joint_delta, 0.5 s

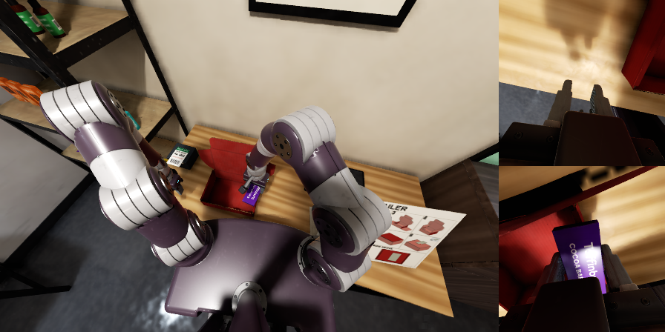R joints -38 22 32 104 -1 22 57, 330 20 117, 0 -1 -100, -30 -95 1, 55. L joints 40 19 24 127 -1 10 -46, 268 365 128, 0 1 -100, -12 -99 -1, 30. Torso joints 744. Base. Camera 11 10 806, 53 6 -85, 12 -99 0

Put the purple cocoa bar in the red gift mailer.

R373683395251517665522492 L500500500500502500498500 B500500500
